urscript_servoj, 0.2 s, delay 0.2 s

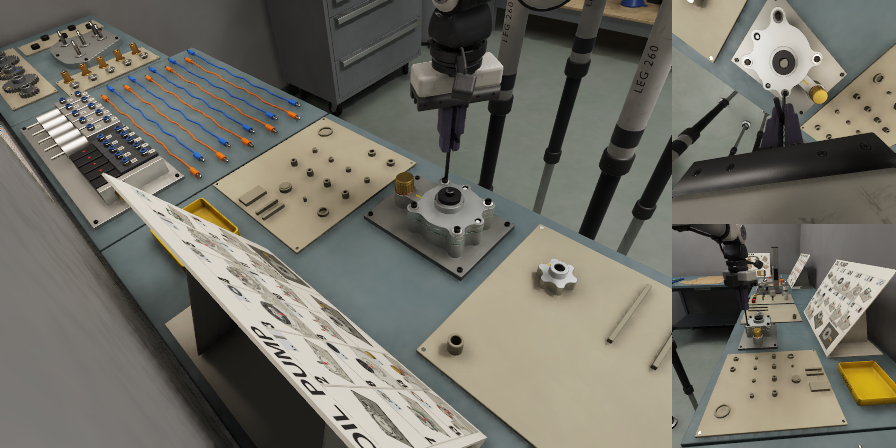R joints 51 108 -81 138 -73 82 21, 538 114 128, 2 0 -100, 92 -40 2, 4. Torso joints 576. Base. Camera 923 521 527, -28 -65 -71, -85 51 -13
servoj([0.8936, 1.8840, -1.4138, 2.4081, -1.2691, 1.4352, 0.3648])
rq_move(245)
set_torso([0.576])
set_base([0.000, 0.000, 0.0000])

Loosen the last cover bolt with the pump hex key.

servoj([0.8868, 1.8847, -1.4159, 2.4032, -1.2690, 1.4355, 0.3661])
rq_move(255)
